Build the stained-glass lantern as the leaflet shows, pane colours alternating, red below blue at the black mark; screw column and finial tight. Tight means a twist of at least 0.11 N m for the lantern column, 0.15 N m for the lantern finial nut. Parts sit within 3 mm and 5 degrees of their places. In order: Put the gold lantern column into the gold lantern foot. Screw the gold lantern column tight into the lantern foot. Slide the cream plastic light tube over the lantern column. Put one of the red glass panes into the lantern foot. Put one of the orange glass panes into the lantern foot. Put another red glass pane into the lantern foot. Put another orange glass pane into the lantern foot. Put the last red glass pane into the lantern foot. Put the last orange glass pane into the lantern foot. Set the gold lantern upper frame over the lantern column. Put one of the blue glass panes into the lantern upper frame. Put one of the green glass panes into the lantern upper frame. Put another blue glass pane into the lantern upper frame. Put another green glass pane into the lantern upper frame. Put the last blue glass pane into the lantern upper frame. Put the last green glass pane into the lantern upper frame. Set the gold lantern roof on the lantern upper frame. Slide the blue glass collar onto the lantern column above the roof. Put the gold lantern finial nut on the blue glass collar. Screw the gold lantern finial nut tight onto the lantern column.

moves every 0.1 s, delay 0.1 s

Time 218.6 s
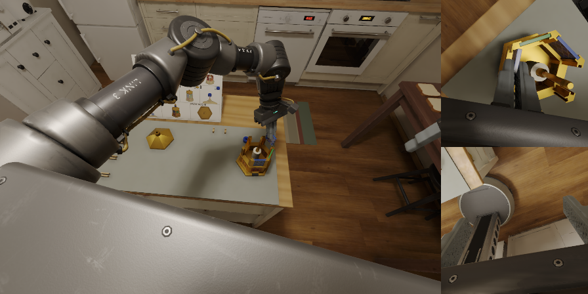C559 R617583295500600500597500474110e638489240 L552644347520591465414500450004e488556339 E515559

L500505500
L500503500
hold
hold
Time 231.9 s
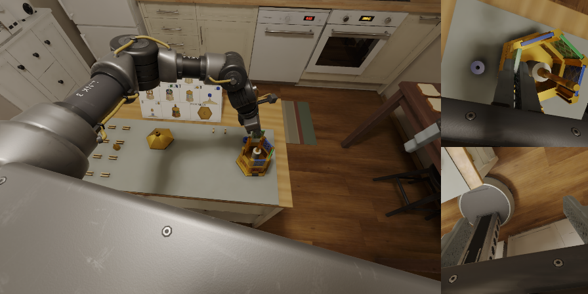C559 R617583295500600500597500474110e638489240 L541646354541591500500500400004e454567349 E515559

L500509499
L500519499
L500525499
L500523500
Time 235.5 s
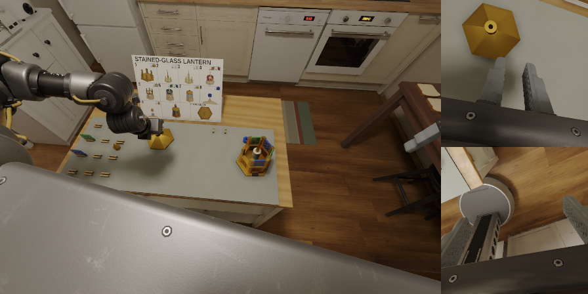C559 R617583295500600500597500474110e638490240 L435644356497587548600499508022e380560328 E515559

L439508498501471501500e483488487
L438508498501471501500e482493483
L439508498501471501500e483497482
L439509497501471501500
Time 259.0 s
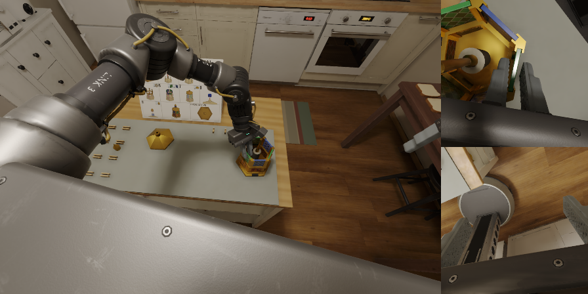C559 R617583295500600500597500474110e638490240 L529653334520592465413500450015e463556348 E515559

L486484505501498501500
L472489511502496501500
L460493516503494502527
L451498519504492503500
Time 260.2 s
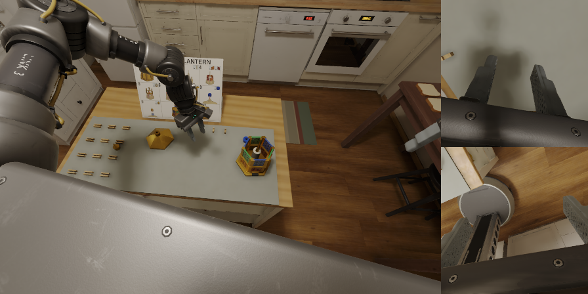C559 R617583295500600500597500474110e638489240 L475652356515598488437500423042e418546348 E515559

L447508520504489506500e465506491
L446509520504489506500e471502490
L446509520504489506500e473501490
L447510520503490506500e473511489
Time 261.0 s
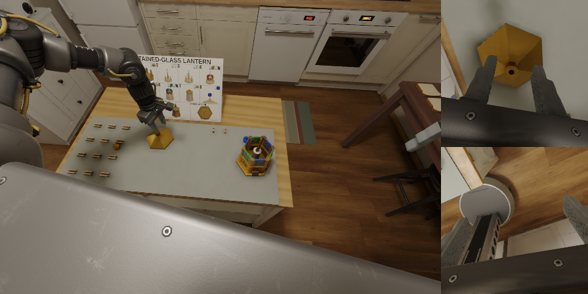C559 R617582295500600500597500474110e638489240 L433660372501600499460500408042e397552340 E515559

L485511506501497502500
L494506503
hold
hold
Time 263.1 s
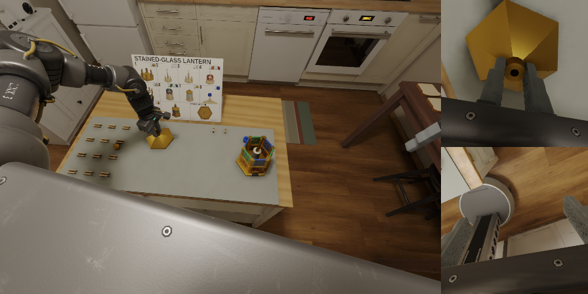C559 R617582295500600500597500474110e638489240 L429675373500600500462500407022e400562341 E515559

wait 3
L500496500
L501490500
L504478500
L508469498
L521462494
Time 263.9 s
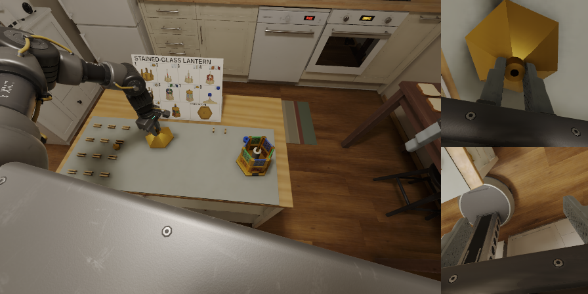C559 R617582295500600500597500474110e638489240 L431667373500600500462500407022e398557340 E515559

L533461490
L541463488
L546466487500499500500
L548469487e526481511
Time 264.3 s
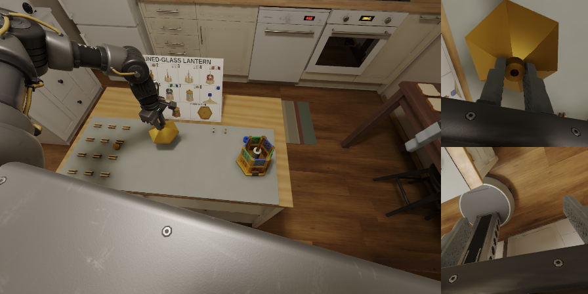C559 R617582295500600500597500474110e638489240 L444654369500600500463500407022e402548343 E515559

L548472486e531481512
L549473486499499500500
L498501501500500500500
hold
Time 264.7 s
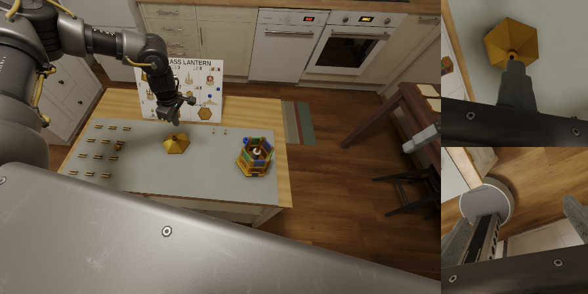C559 R617584295500600500597500474110e638490241 L463644364500600500464500407000e411545346 E515559

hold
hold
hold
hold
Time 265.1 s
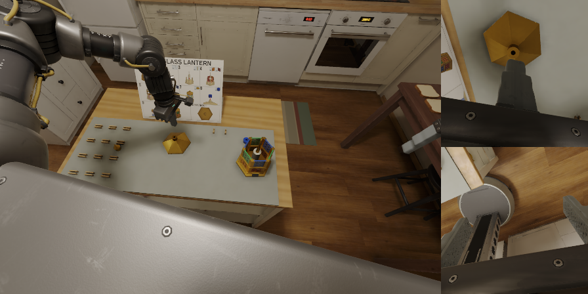C559 R617584295500600500597500474110e639490241 L456648366500600501463501407000e409546345 E515559

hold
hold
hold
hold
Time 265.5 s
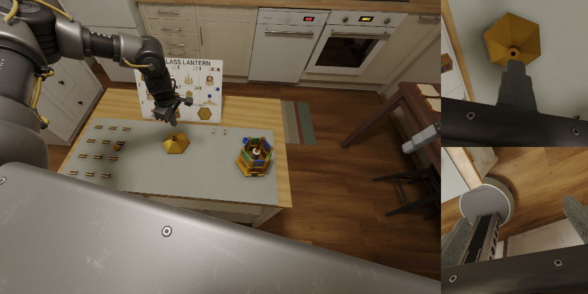C559 R617584295500600500597500474110e638490241 L455648366500600501463500407000e408546345 E515559

hold
L498503500500500500540
L495507501500500500540
L491518502500500500540
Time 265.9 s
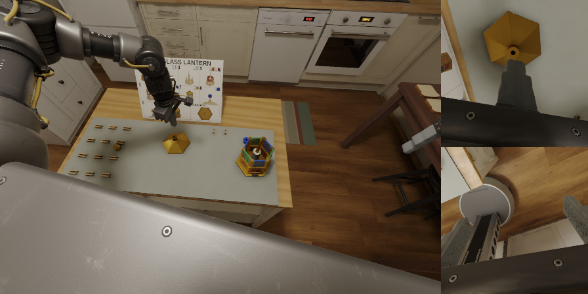C559 R617584295500600500597500474110e638490241 L454649366500600501463500407010e407547345 E515559

L489527503500501500532
L489532503
L491530503
L494523501
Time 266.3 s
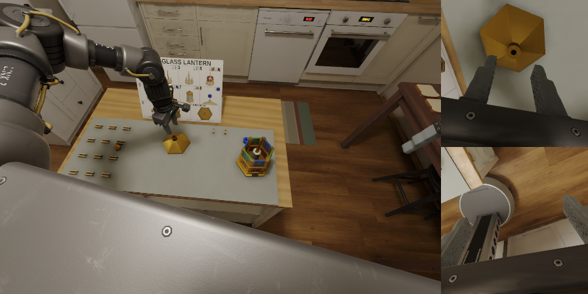C559 R617584295500600500597500474110e639490241 L451660367500600500463500407042e408555345 E515559

L498514500
L499506500
L500502500
hold
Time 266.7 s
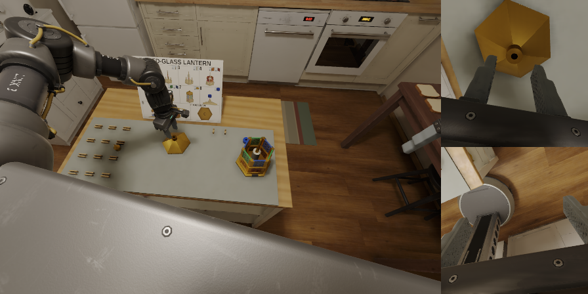C559 R617584295500600500597500474110e638490241 L450665368500600501463500407042e407557345 E515559

hold
hold
L500509500499501500500
L500518500
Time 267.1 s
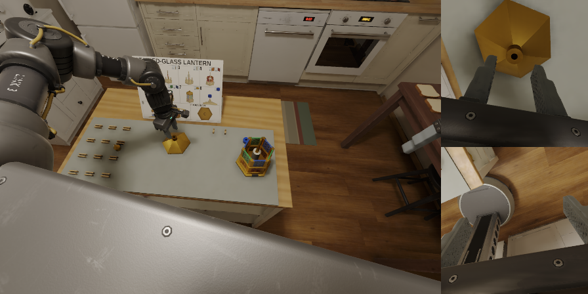C559 R617584295500600500597500474110e638490241 L450666368500600500462500407042e408558345 E515559

L499524500
L499523501
L500517500
L500509500
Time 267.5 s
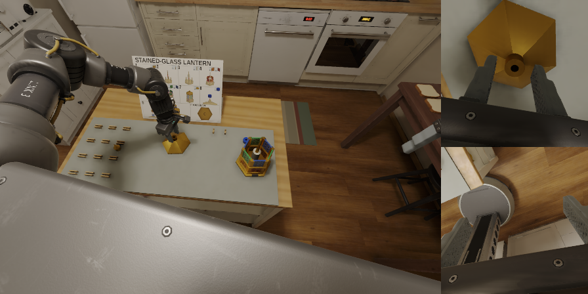C559 R617584295500600500597500474110e638490241 L449675368499600499462499408042e411564345 E515559

L500503500
hold
hold
L500500500500500499460
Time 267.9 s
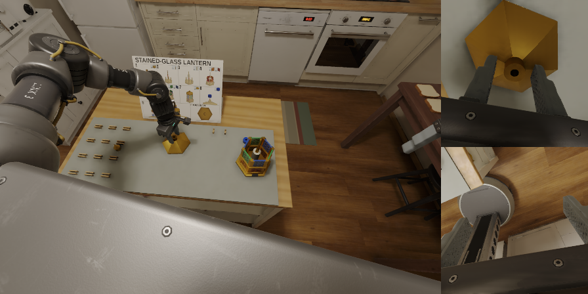C559 R617584295500600500597500474110e638490241 L449676368500600500462500408042e411565345 E515559

L500500500500500499460
L500500500500500500460
L500500499500500500469
hold
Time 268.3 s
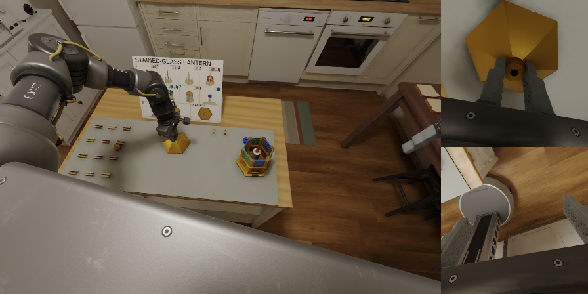C559 R617584295500600500597500474110e638490241 L450676368500600500462500408022e410565345 E515559

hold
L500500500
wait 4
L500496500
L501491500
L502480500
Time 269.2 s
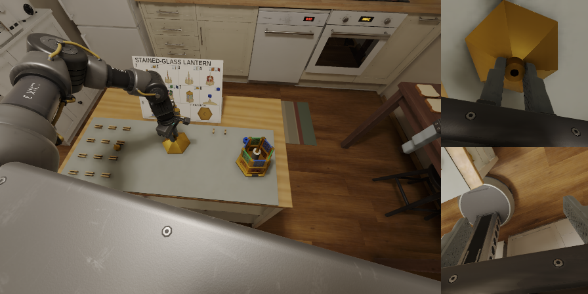C559 R617584295500600500597500474110e638490241 L450675368500600500462500408022e410564344 E515559

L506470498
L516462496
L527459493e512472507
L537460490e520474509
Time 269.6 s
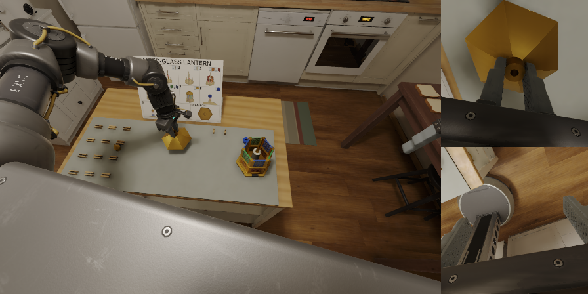C559 R617584295500600500597500474110e638490241 L456661366501600500462501408023e411555346 E515559

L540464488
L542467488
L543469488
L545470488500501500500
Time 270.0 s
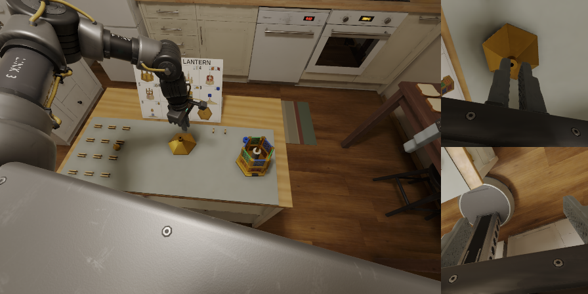C559 R617583295500600500597500474110e638490240 L473646361501600500462500408000e421546349 E515559

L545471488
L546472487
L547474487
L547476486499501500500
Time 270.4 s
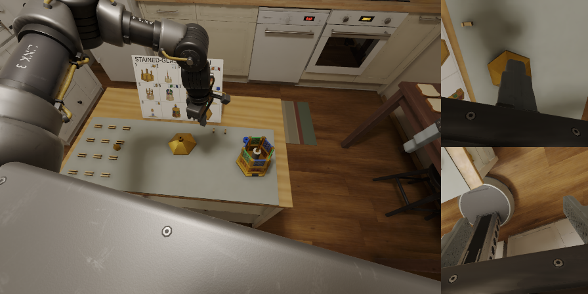C559 R617583295500600500597500474110e638490240 L492634356500600500461500408000e437539351 E515559

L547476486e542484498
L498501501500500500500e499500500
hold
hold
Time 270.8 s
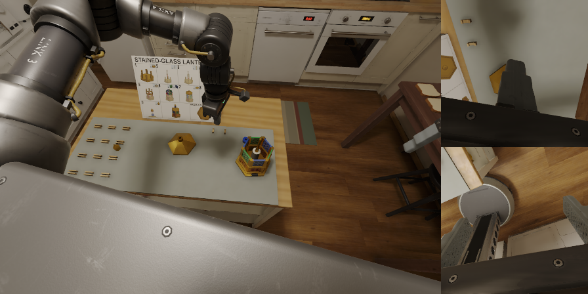C559 R616584295499600500597501474110e637490241 L496632355500600500461500408000e440538351 E515559

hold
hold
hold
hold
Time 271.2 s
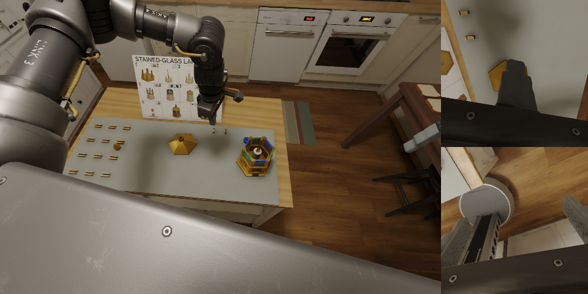C559 R617583295500600500597500474110e638490240 L496632355500600500461500408000e441538350 E515559

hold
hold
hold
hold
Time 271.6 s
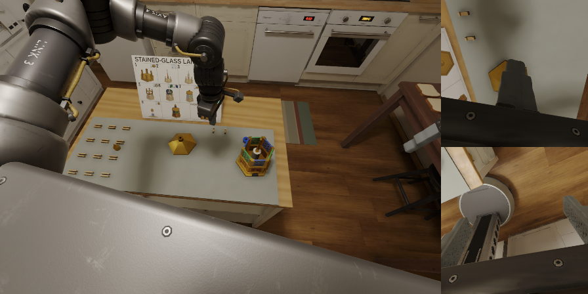C559 R617583295500600500597500474110e638490240 L496632355500600500461500408000e441538350 E515559

L491503502500500500540
L481508505500500500540
L468516508500500500540
L459523511500499500540
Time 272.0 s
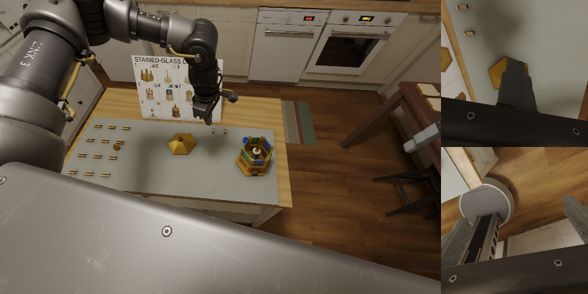C559 R617583295500600500597500474110e637490241 L489635357500600500461500408012e434540351 E515559

L454529512500499500530
L454532512
L456535512
L459536511
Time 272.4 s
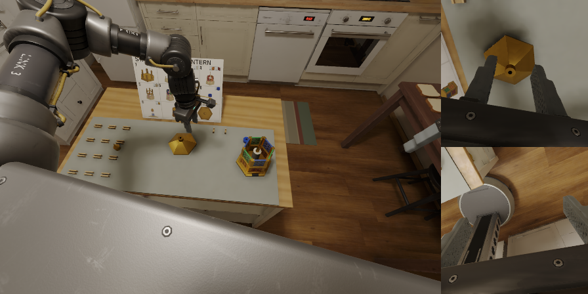C559 R617583295500600500597500474110e638490240 L471648362500600500461500408042e420548349 E515559

L464536510501499500500
L470534508
L480528505
L491519503
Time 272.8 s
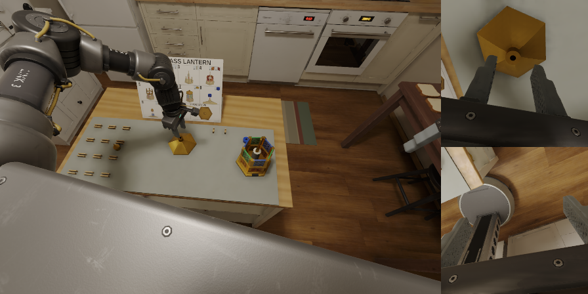C559 R617583295500600500597500474110e638490240 L458663365500600500462500407042e413557346 E515559

L498509501
hold
L500499500
hold
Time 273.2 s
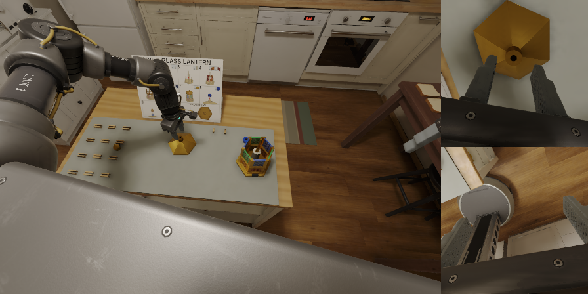C559 R617583295500600500597500474110e638490240 L457665366500600500462500407042e412559346 E515559

hold
L499510501
L498519501
L498524501499500501500
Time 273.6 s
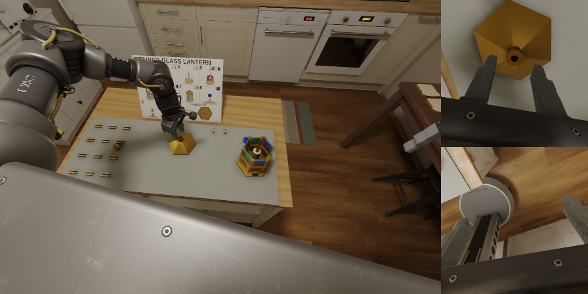C559 R617583295500600500597500474110e638490240 L457668366500600500462500407042e413561346 E515559

L499523500
L501517500
L500510500
hold
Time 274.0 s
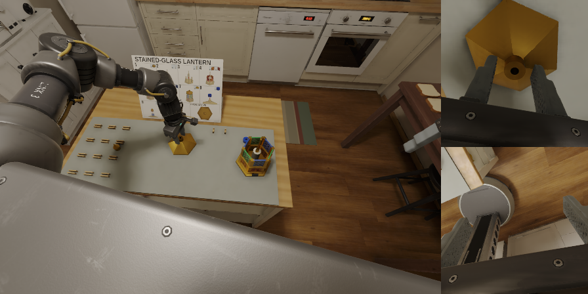C559 R617583295500600500597500474110e638490240 L457676366499600499462499407042e415566346 E515559

hold
hold
L500500500500500500460
L500500500500500500460
L500500500500500500460
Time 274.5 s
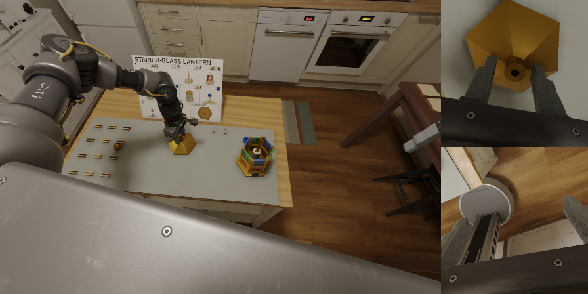C559 R617583295500600500597500474110e638490240 L457676366499600500462499407033e415566346 E515559

hold
hold
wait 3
L500496500
L500492499
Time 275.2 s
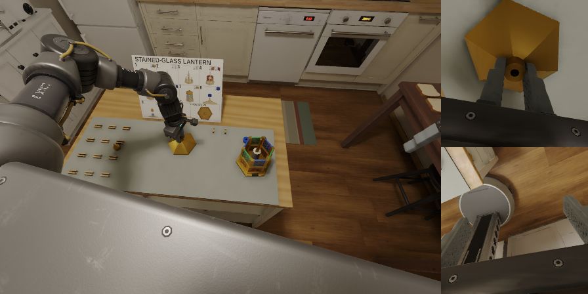C559 R617583295500600500597500474110e638490240 L457675366499600500462499407022e415566346 E515559

L500487500e497488501
L500486500
L500489500
hold
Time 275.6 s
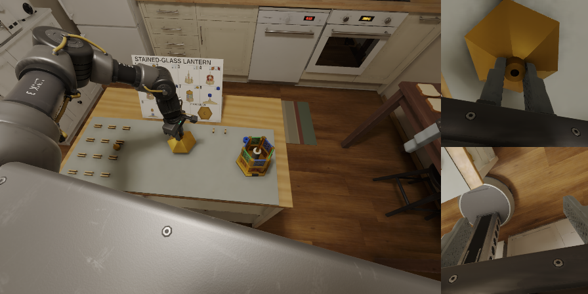C559 R617583295500600500597500474110e638489240 L457671366499600500462499407022e414562346 E515559

hold
hold
L500496500
L500490500
L502479499
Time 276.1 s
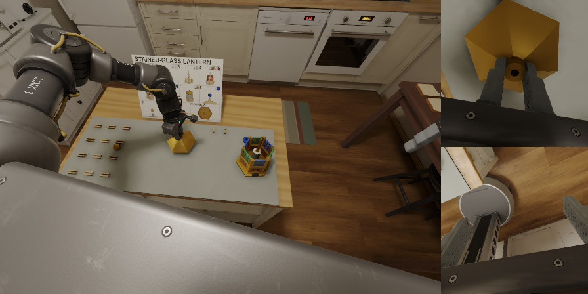C559 R617583295500600500597500474110e638489240 L457669366499600500462499407022e414561346 E515559

L506469498
L517462495
L528459492
L537460489500500500500
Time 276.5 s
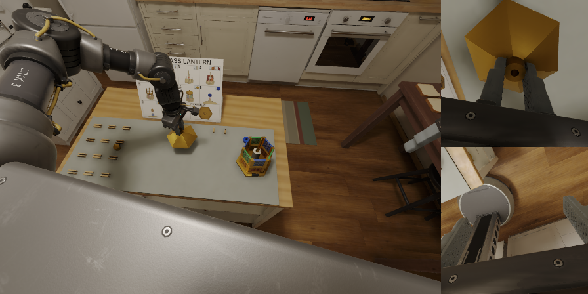C559 R617583295500600500597500474110e638489240 L463655364500600500462500407022e416552347 E515559

L542463489
L544466488
L545468488
L545470487e538480504
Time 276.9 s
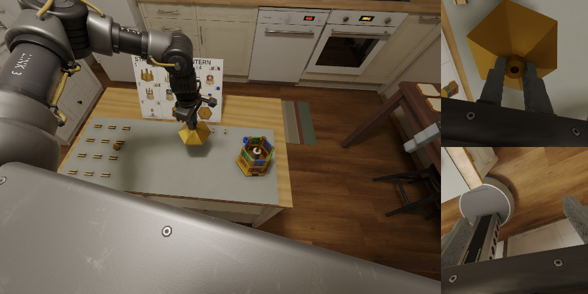C559 R617583295500600500597500474110e638489240 L481640359499600500462500407022e427544350 E515559

L546471486e541479502
L547473486500499500500e543480500
L548475486e545476497
L549476486e546476494
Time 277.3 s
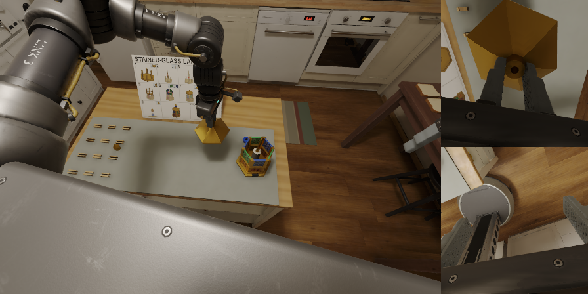C559 R617583295500600500597500474110e638490240 L500630354499600500463500407022e445535350 E515559

L549478485
L550480485
L551482485
L551487484
